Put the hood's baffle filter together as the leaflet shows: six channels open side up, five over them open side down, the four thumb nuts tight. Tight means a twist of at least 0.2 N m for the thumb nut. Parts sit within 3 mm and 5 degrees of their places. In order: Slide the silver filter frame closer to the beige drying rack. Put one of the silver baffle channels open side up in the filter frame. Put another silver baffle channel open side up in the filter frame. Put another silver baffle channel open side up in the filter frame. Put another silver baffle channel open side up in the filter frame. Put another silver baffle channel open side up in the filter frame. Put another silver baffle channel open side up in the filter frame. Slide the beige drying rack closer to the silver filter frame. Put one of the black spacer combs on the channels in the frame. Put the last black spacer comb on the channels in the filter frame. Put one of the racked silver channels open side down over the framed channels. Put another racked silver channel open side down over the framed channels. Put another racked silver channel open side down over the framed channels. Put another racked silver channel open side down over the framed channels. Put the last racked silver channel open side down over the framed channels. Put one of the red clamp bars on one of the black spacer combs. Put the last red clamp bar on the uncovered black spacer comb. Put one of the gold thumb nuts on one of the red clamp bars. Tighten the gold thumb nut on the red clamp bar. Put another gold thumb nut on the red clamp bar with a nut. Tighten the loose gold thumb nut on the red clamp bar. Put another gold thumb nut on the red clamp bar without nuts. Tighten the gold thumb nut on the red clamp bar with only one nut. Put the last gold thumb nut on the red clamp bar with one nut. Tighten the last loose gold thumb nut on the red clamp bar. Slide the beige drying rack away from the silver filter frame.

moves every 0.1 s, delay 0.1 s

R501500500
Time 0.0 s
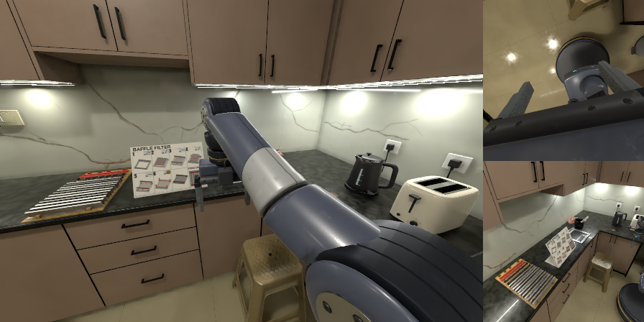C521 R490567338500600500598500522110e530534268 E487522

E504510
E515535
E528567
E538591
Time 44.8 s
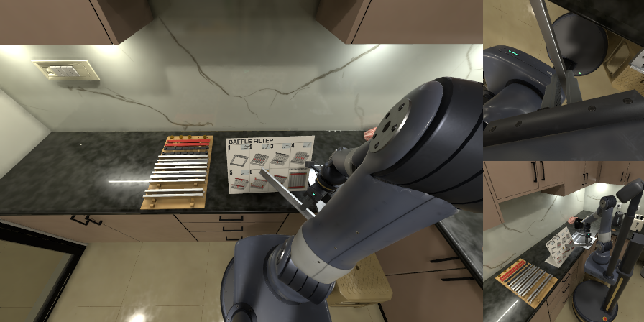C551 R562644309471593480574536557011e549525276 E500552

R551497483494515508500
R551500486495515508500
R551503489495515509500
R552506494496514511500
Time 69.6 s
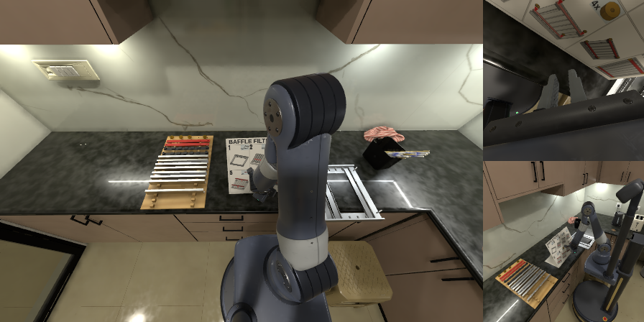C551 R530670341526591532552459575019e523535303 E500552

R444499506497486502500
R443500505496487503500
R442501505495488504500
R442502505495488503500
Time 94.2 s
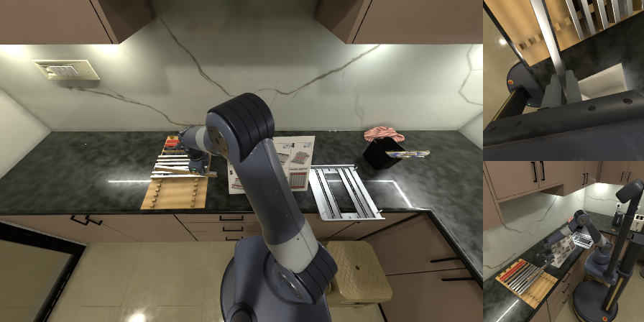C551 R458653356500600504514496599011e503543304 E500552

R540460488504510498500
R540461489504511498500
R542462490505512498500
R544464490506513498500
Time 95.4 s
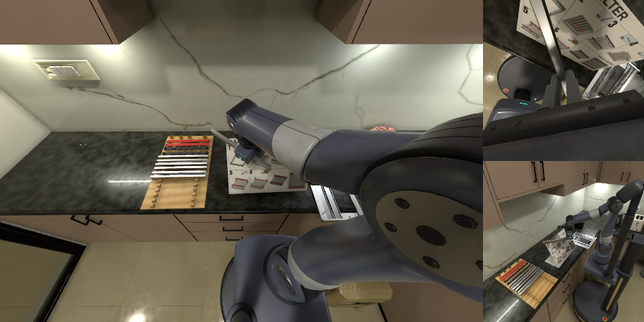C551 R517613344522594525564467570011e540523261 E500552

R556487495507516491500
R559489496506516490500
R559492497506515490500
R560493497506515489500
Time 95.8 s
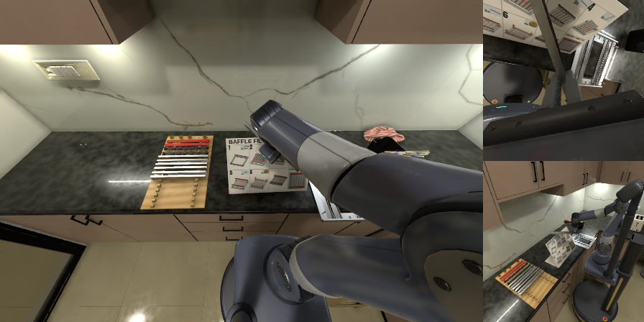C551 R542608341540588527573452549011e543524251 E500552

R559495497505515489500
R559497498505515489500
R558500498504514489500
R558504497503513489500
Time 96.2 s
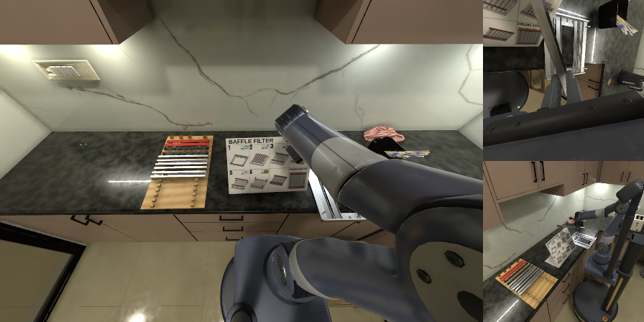C551 R568606340558578523573438528011e541524251 E500552

R557509497503512490500
R555516497502511490500
R552522496502510491500
R548529496501508493500
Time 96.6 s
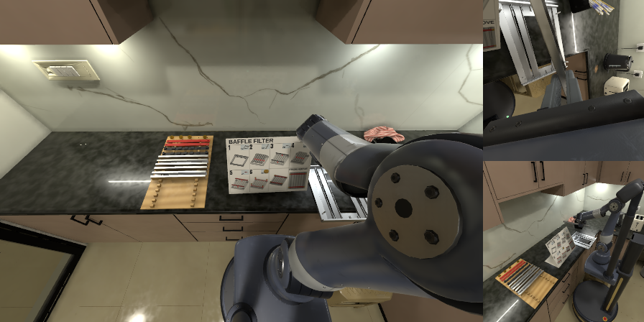C551 R592610338572568513567427513011e540523261 E500552

R543534497501507494500
R539539497501505495500
R534542496500504496500
R530545496500503497500
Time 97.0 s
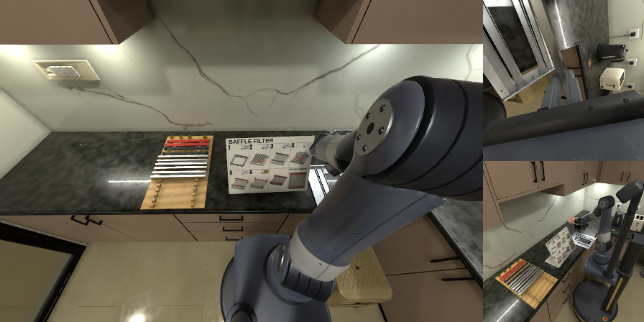C551 R611625337579561506561421504011e546525280 E500552

R529547497500502498500
R527548498500501498500
R526549498501501498500
R525550498501501499500
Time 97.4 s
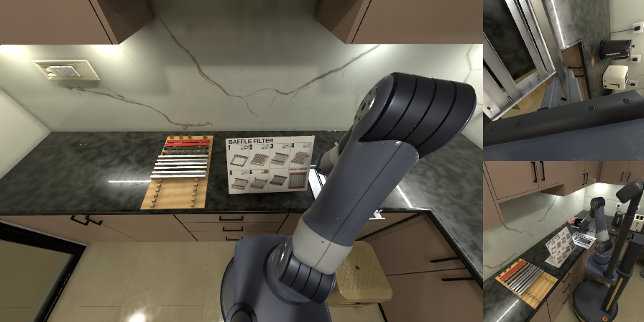C551 R622642335581559503559419503011e559534300 E500552

R523549497
R521547497
R519545497
R513534498
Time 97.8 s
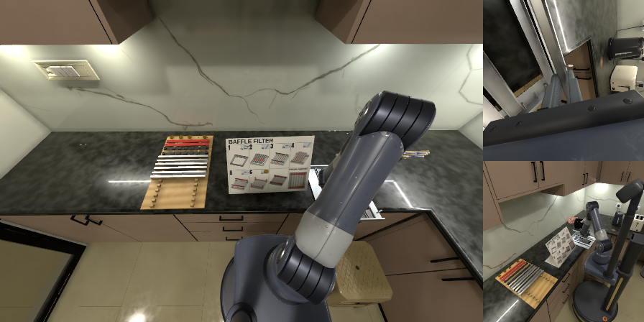C551 R632663334582558502558418502011e575550316 E500552

R507521498
R503510498
R501503499
hold
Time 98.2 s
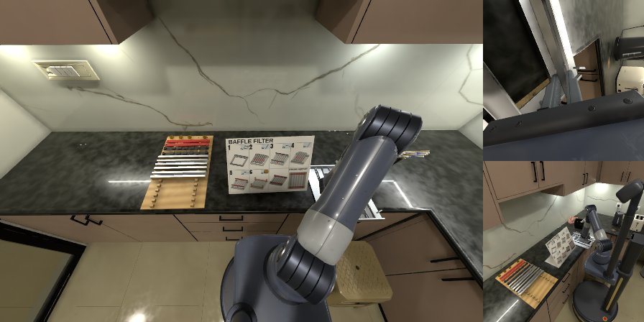C551 R638677333582558502558418502011e582559320 E500552

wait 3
R499500499
R498500499500501499500
hold
hold
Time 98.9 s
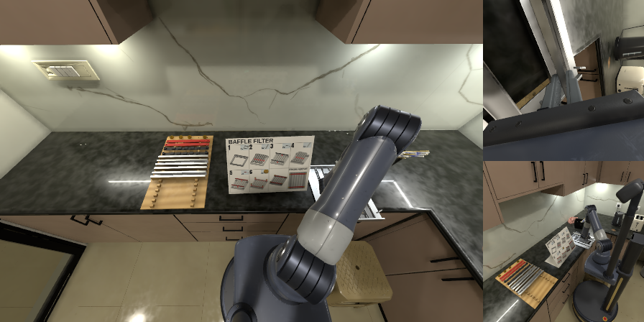C551 R637677333582557502557418501011e582560321 E500552

hold
R500506499
R500514499
R500520499
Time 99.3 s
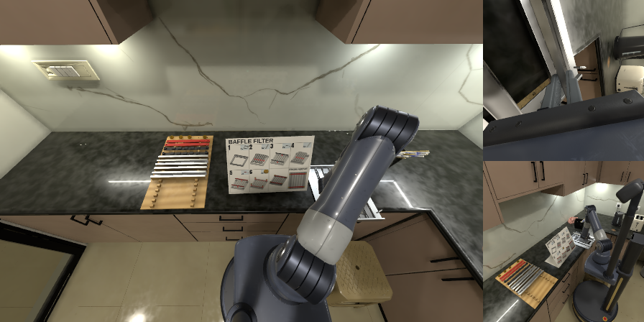C551 R637678333582557502557418501011e582561322 E500552

R500523499
R499521499
R499515499
R499507500
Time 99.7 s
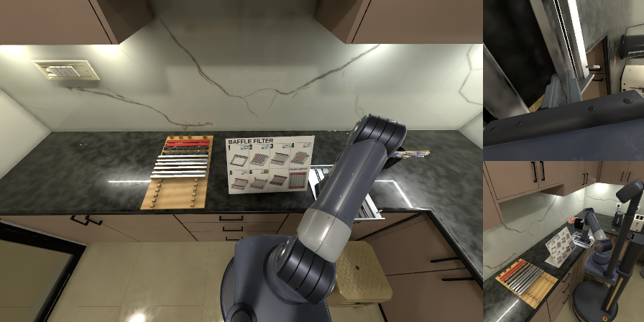C551 R637688333582557501557418501011e585570326 E500552

hold
hold
hold
R500500499500500499515
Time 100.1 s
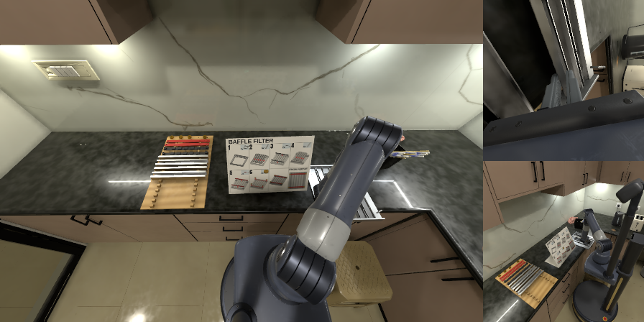C551 R637690333582557502557418501011e586572327 E500552

R500500499500500499510
R500500499500500500500
hold
R500500500500500504500
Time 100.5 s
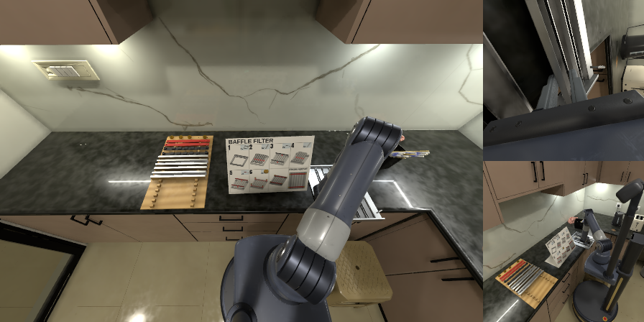C551 R637690333582557502557418501021e586572327 E500552

R501502500500500512500
R500503499500500514500
R496502499500499510500
R492498499500500506500
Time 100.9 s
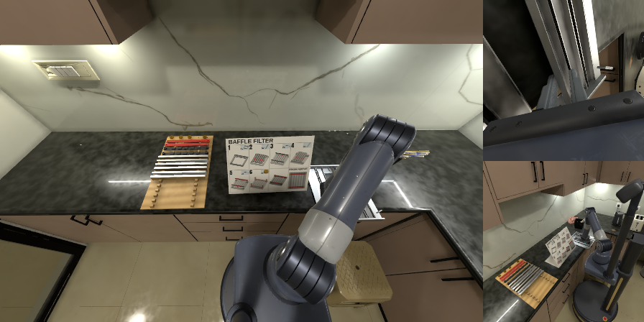C551 R637691333573568502568427502021e587567323 E500552

R490492499499501503500
R491482498498502502500
R493470496497503503500
R495468495497503503500
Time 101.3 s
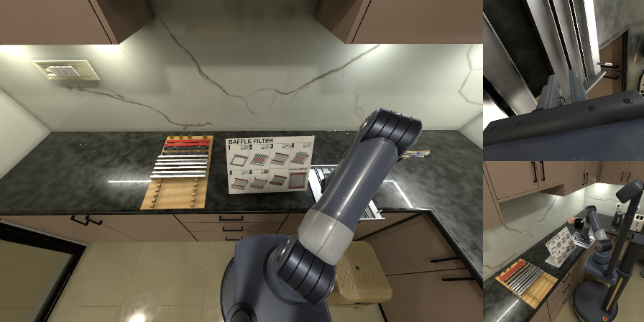C551 R633685332569572499572431502021e584562321 E500552

R496476496498502502500
R498486498498501502500
hold
hold
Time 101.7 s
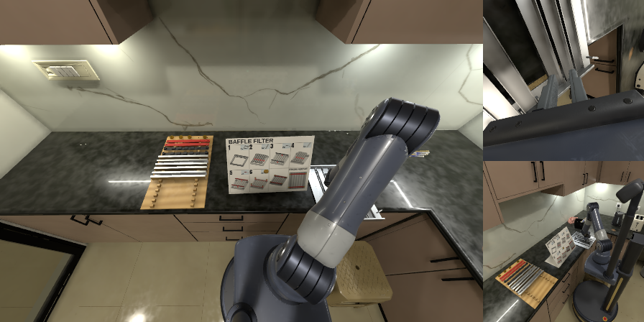C551 R632676331567574495574433502021e579552315 E500552

hold
hold
R488497500500499500503
R475495501501498501500
R460494502501495503495
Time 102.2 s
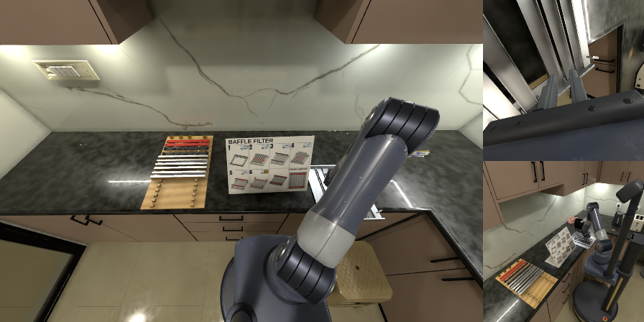C551 R630676331567574495575433503024e577551315 E500552

R450493502500493504500
R443494504500492505500
R441495506500491506500
R443496505499490507500
